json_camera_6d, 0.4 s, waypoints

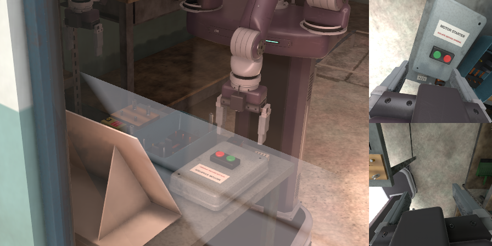R -306 -228 1871, -2 89 46, -89 -23 39, 94. L 135 23 1462, -2 89 46, -89 -23 39, 94. Base. Camera 827, 2 -89 -46
{"right": {"position": [-0.306, -0.228, 1.871], "rotation": [-0.454, 0.404, -0.794, -0.891, -0.227, 0.393], "gripper": 0.094}, "left": {"position": [0.135, 0.023, 1.462], "rotation": [-0.454, 0.404, -0.794, -0.891, -0.227, 0.393], "gripper": 0.094}, "base": [0.000, 0.000, 0.000]}

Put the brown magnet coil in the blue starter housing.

{"right": {"position": [-0.307, -0.227, 1.871], "rotation": [-0.453, 0.404, -0.794, -0.891, -0.228, 0.393], "gripper": 0.094}, "left": {"position": [0.135, 0.013, 1.486], "rotation": [-0.454, 0.404, -0.794, -0.891, -0.228, 0.393], "gripper": 0.061}, "base": [0.001, 0.000, -0.001]}
